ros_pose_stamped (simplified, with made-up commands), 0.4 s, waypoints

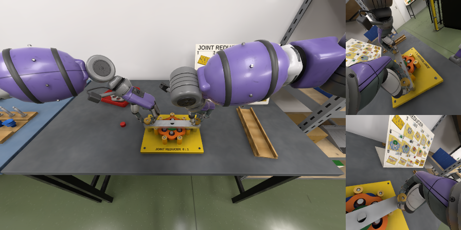R 488 -94 83, 0 1 -100, 66 -75 0, 20, tips 15 29 124, 24 64 125, 5 65 124, -11 43 55. L 491 102 82, 1 1 -100, -2 100 1, 20, tips 16 -29 124, 24 -65 125, 6 -63 124, -10 -43 56. Base. Head 0 45. Camera 181 1 418, 71 0 -71, 0 -100 0
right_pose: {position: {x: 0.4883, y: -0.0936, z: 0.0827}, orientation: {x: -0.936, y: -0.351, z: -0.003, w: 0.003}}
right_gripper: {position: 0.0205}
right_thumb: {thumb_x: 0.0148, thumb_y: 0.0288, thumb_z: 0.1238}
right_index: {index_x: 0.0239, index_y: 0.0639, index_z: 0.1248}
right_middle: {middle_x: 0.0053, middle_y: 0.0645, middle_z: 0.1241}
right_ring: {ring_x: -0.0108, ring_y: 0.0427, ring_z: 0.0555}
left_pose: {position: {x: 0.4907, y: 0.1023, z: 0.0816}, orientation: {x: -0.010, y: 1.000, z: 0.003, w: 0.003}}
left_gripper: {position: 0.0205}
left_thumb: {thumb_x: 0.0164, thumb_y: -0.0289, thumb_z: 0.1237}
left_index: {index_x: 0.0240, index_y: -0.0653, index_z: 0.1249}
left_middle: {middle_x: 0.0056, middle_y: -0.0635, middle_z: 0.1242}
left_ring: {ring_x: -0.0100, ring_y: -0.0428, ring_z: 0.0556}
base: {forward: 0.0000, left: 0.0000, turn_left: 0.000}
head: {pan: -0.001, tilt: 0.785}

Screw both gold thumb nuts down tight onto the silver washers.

right_pose: {position: {x: 0.4886, y: -0.0949, z: 0.0828}, orientation: {x: -0.999, y: 0.038, z: -0.001, w: -0.001}}
right_gripper: {position: 0.0057}
right_thumb: {thumb_x: 0.0188, thumb_y: 0.0607, thumb_z: 0.1108}
right_index: {index_x: 0.0213, index_y: 0.0496, index_z: 0.1198}
right_middle: {middle_x: 0.0053, middle_y: 0.0505, middle_z: 0.1182}
left_pose: {position: {x: 0.4892, y: 0.0988, z: 0.0821}, orientation: {x: 0.378, y: 0.926, z: -0.001, w: 0.001}}
left_gripper: {position: 0.0057}
left_thumb: {thumb_x: 0.0184, thumb_y: -0.0618, thumb_z: 0.1098}
left_index: {index_x: 0.0213, index_y: -0.0485, index_z: 0.1192}
left_middle: {middle_x: 0.0057, middle_y: -0.0517, middle_z: 0.1192}
left_ring: {ring_x: -0.0099, ring_y: -0.0426, ring_z: 0.0557}
base: {forward: -0.0001, left: -0.0001, turn_left: 0.000}
head: {pan: 0.001, tilt: 0.784}
